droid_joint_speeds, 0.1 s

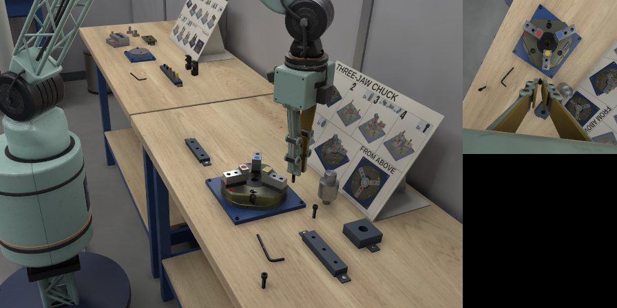R joints 45 30 97 -1 52 19, 581 -547 152, 1 -2 -100, 89 46 0, 10. Torso joints 28. Base. Camera 53 -1352 717, 35 79 -50, 92 -39 3

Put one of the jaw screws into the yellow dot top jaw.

[-0.17, -0.21, 0.39, -0.08, -0.17, 0.01, 1.00, 0.000, 0.000, 0.000, 0.00]
